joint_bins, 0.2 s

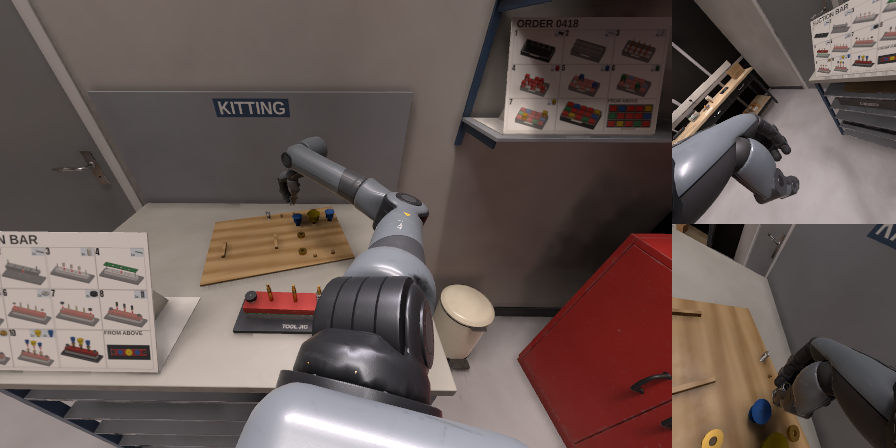R joints -23 75 33 76 76 -60 -2, 389 -778 975, 0 -1 -100, 90 -44 1, 6, tips 16 35 123, 24 57 125, 6 59 124, -14 43 56. L joints 76 126 -60 142 105 -51 25, 450 300 1128, 0 0 -100, -96 29 0, 32, tips 17 -22 124, 26 -71 124, 6 -71 124, -13 -40 67. Torso joints 645. Base. Head -77 36. Camera 69 -85 1415, 18 -78 -59, -98 -22 0

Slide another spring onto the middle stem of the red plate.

104 115 159 159 139 113 108 0 129 129 128 128 128 128 128 128 128 128 128 128 128 129 128 128 128 128 128 85 128 128 128 128 128 128 128 128 128 128 128 128 128 128 128 128 128 128
